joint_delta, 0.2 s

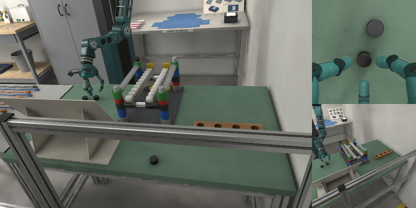R joints 89 19 80 10 -60 164, 107 -476 58, 0 0 -100, -25 97 0, 44, tips 0 -31 152, 27 15 153, -26 15 153. Torso joints 811. Base. Camera 1073 -1198 664, -51 67 -54, 83 55 -11

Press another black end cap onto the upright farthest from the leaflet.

R499502431508567486501t500500500i500500500m500500499 B500500500
